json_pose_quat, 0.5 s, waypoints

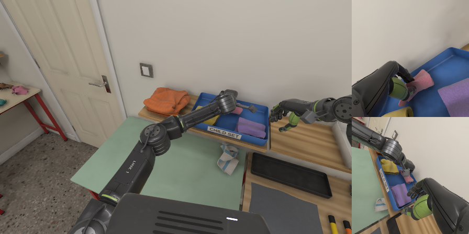R 575 -168 498, 13 11 -99, 75 64 17, 27, tips 15 26 124, 21 68 125, 4 68 125, -13 69 122, -28 71 109. L 758 7 396, 43 -3 -90, -90 -1 -43, 6, tips 15 -34 124, 20 -56 126, 5 -55 126, -13 -49 122, -28 -50 109. Base. Camera 29 4 923, 69 28 -67, 38 -93 0
{"right": {"position": [0.575, -0.168, 0.498], "rotation": [0.037, 0.419, 0.904, 0.077], "gripper": 0.027, "thumb": [0.015, 0.026, 0.124], "index": [0.021, 0.068, 0.125], "middle": [0.004, 0.068, 0.125], "ring": [-0.013, 0.069, 0.122], "little": [-0.028, 0.071, 0.109]}, "left": {"position": [0.758, 0.007, 0.396], "rotation": [0.147, -0.690, 0.688, -0.167], "gripper": 0.006, "thumb": [0.015, -0.034, 0.124], "index": [0.020, -0.056, 0.126], "middle": [0.005, -0.055, 0.126], "ring": [-0.013, -0.049, 0.122], "little": [-0.028, -0.050, 0.109]}, "base": [0.000, 0.000, 0.000]}

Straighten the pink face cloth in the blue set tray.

{"right": {"thumb": [0.015, 0.025, 0.125], "ring": [-0.013, 0.070, 0.122], "little": [-0.027, 0.071, 0.109]}, "left": {"position": [0.763, 0.007, 0.434], "rotation": [0.142, -0.691, 0.689, -0.163], "gripper": 0.001, "thumb": [0.018, -0.056, 0.116], "index": [0.020, -0.042, 0.120], "middle": [0.005, -0.048, 0.122], "ring": [-0.012, -0.049, 0.121]}}
